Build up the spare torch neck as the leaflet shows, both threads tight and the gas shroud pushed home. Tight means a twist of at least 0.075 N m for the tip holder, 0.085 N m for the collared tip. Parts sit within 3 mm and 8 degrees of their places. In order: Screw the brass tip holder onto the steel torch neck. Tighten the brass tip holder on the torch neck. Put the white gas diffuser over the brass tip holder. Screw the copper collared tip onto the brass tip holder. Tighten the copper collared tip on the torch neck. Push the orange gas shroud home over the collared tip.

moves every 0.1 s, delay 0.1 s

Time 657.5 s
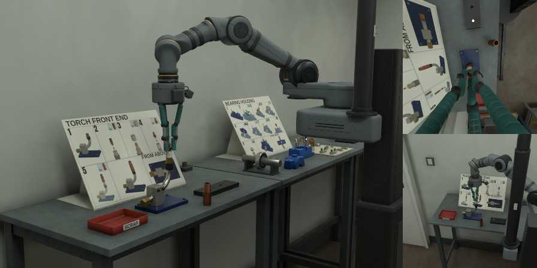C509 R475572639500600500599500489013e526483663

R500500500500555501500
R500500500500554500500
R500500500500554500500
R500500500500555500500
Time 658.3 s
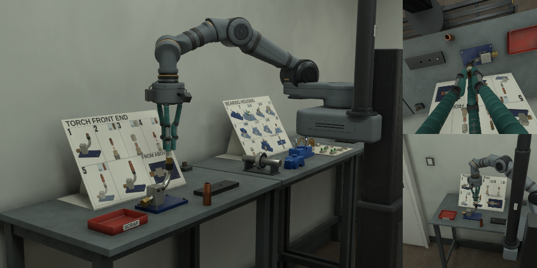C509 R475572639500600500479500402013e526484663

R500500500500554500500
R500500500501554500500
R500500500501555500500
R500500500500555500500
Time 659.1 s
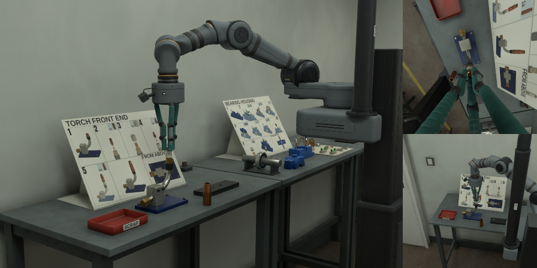C509 R475572639500600500404500527013e526486664

R500500500500533500500
R500500500500526500500
R500500500500520500500
R500500500500514500500
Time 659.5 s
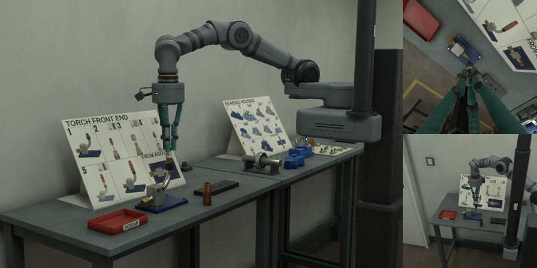C509 R475572639500600500426501567013e526487664

R500500500501508500500
hold
hold
R500500500500500500511
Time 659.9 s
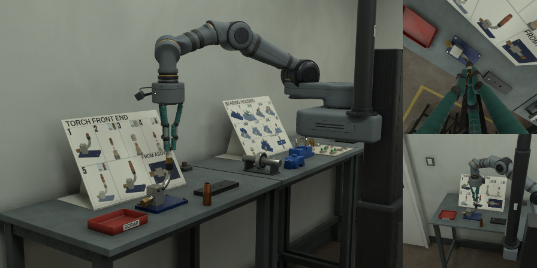C509 R475572639500600500433500574013e526487664

hold
hold
hold
R500499500500500500528
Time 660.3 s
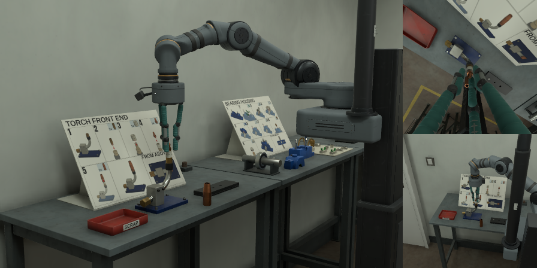C509 R475572639500600500433500574024e526487664

R500492500
R501486501499500500500
R506488504495500502500
R511496509491500503500
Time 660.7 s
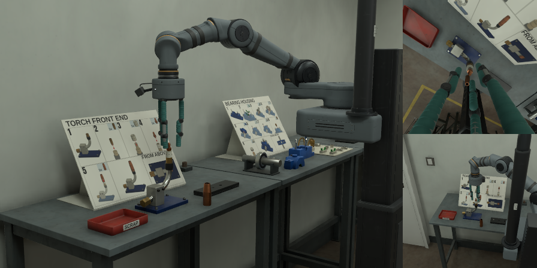C509 R475568639500600499433501574048e527485664

R517510513487500504500
R520524514484500505500
R522531514482500505500
R522531514482500505500e528513540
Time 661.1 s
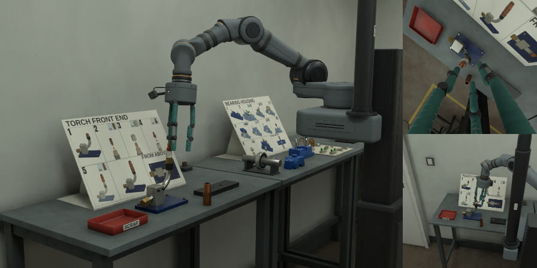C509 R482575644493598479432510573053e537482678

R521531514482500505500
R520529514483500505500
R517525513486500504500
R514520510488500503500
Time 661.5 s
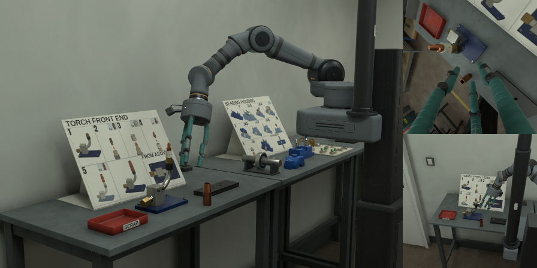C509 R491587650486589457431523569053e548488693

R509514506491500502500
R505509504495500502500
R502504502498500501500
hold
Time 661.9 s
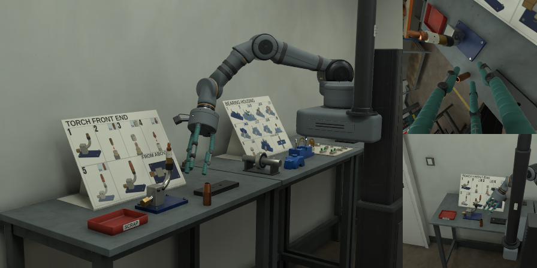C509 R494593653483583447430527566053e553495699

R500500500
hold
hold
R505500494
R511500488
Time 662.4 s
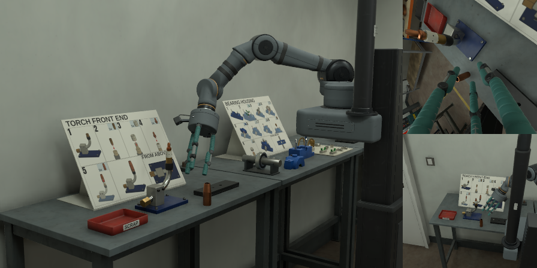C509 R495593652483583447430528566053e553495700

R519500479
R523501473
R521505473
R514508477500500500493
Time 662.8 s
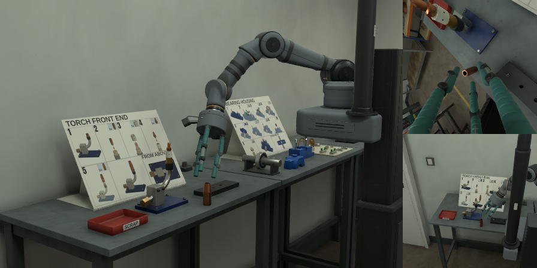C509 R503593643483583447430528566053e558493694

R506513483
R499516488
R497518490
R497518491
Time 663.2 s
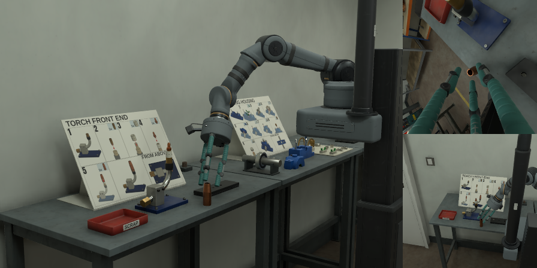C509 R505599636483583447430528566046e558496689

R497514492
R498510495
R499505498
hold
